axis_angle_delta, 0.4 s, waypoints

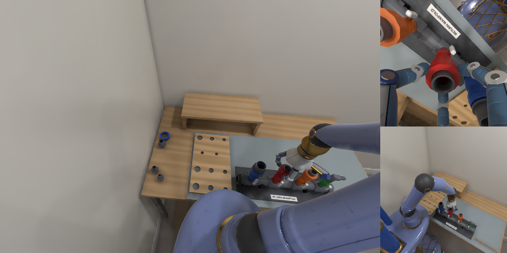R 334 -213 189, 0 -1 -100, -20 98 -1, 46, tips 0 -32 146, 26 16 145, -26 14 146. Base. Camera 16 158 842, 61 6 -79, 10 -100 0

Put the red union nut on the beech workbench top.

position: -0.1 0.0 0.2; rotation: -0.01 0.00 1.00 51.9; gripper: 3.1; thumb: 0.0 2.8 -1.2; index: -2.8 -2.4 -1.9; middle: 2.9 -1.8 -1.7
base: 0.0 0.0 0.0
